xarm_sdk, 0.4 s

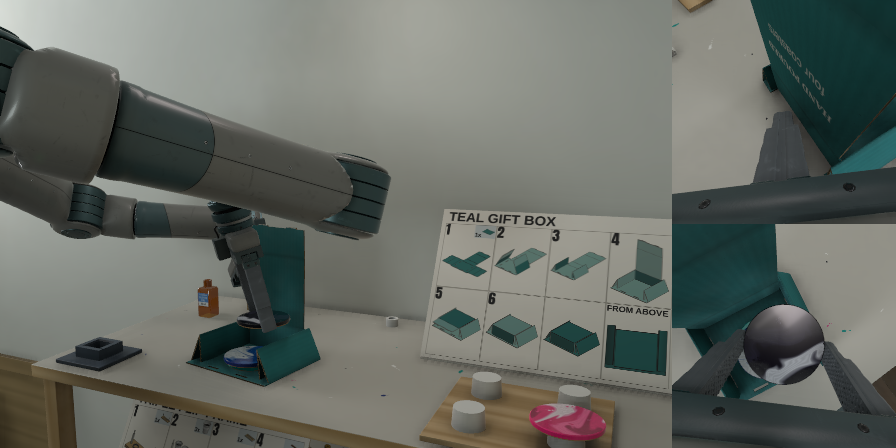R 571 2 96, 22 -11 -97, -42 -91 1, 93. L 666 59 41, -16 -69 -71, -97 22 0, 0. Base. Camera -81 -884 421, 68 72 -15, 73 -69 -1
right.set_servo_cartesian([571.4, 1.9, 96.2, 179.6, -14.1, -24.5])
right.set_gripper_position(620)
left.set_servo_cartesian([666.1, 58.8, 41.1, -180.0, -45.0, -102.9])
left.set_gripper_position(0)
base.move(0.0, 0.0, 0.0)

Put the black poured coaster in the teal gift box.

right.set_servo_cartesian([564.6, 33.2, 90.4, 180.2, -14.1, -24.3])
right.set_gripper_position(571)
left.set_servo_cartesian([666.0, 58.9, 41.2, -179.9, -45.0, -102.9])
left.set_gripper_position(3)
